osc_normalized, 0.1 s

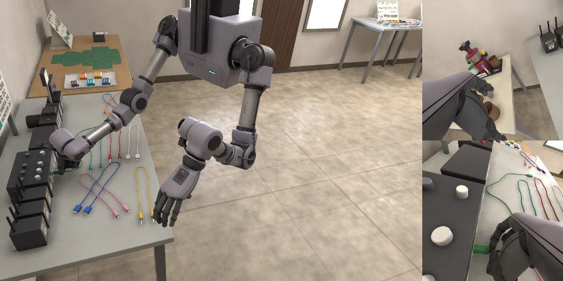R 596 -304 29, 39 2 -92, -70 -65 -31, 0, tips 14 39 107, 21 51 109, 5 44 63, -12 42 56, -28 39 52. L 519 322 261, 0 0 -100, -100 0 0, 96, tips 15 12 123, 26 -106 124, 5 -106 125, -16 -106 122, -40 -102 103. Base. Camera 900 760 897, -63 -53 -57, -67 74 6

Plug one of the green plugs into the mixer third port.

[-0.014, 0.004, 0.000, 0.000, 0.000, 0.000, 1.00, 0.000, 0.000, 0.000, 0.000, 0.000, 0.000, 0.000, 0.000, 0.000, 0.000, 0.000, 0.000, 0.000, 0.000, 0.000, 0.000, 0.000, 0.000, 0.000, 0.000, 0.000, -1.00, 0.000, 0.000, 0.000, 0.000, 0.000, 0.000, 0.000, 0.000, 0.000, 0.000, 0.000, 0.000, 0.000, 0.000, 0.000, 0.000, 0.000, 0.000]
